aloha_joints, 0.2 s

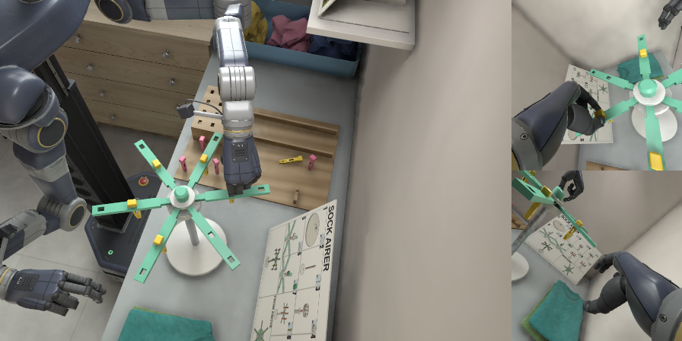R joints 105 18 -10 109 85 -108 -65, 255 -476 1051, 59 -2 -81, 80 21 57, 70, tips 15 4 125, 24 89 126, 6 89 125, -10 40 66, -21 39 60. L joints -3 96 -82 65 95 -62 3, 489 -184 1127, -7 -3 -100, -41 91 0, 4, tips 15 -32 124, 16 -58 125, 7 -44 65, -10 -42 57, -21 -41 52. Torso joints 633. Base. Camera 623 -575 1893, -10 50 -86, 97 25 3
[-0.047, 1.678, -1.438, 1.135, 1.656, -1.088, 0.057, 0.04, 0.015, -0.032, 0.124, 0.016, -0.058, 0.125, 0.007, -0.044, 0.065, -0.010, -0.042, 0.057, -0.021, -0.041, 0.052, 1.841, 0.310, -0.180, 1.898, 1.481, -1.888, -1.141, 0.73, 0.015, 0.004, 0.125, 0.024, 0.089, 0.126, 0.006, 0.089, 0.125, -0.010, 0.040, 0.066, -0.021, 0.039, 0.060, 0.633, 0.000, 0.000, 0.000]

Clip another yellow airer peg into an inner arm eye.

[-0.044, 1.667, -1.443, 1.140, 1.648, -1.079, 0.058, 0.00, 0.016, -0.039, 0.122, 0.017, -0.051, 0.123, 0.007, -0.044, 0.066, -0.011, -0.042, 0.057, -0.021, -0.041, 0.052, 1.841, 0.310, -0.179, 1.898, 1.481, -1.888, -1.141, 0.74, 0.015, 0.004, 0.125, 0.024, 0.089, 0.126, 0.006, 0.089, 0.125, -0.010, 0.041, 0.066, -0.021, 0.039, 0.060, 0.633, 0.000, 0.000, 0.000]
